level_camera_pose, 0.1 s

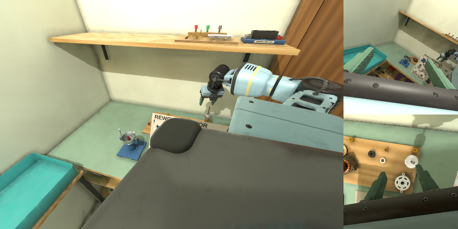R 207 404 614, -3 94 34, 100 0 9, 62. L -371 161 -279, -17 7 98, 96 -21 18, 110. Base. Head -61 39. Camera 632, 0 63 78, 100 0 0
R552601404497594534600500509062 L407540180483507598596479518110 B500500500 E500500

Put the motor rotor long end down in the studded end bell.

R559603406498594534600500507062
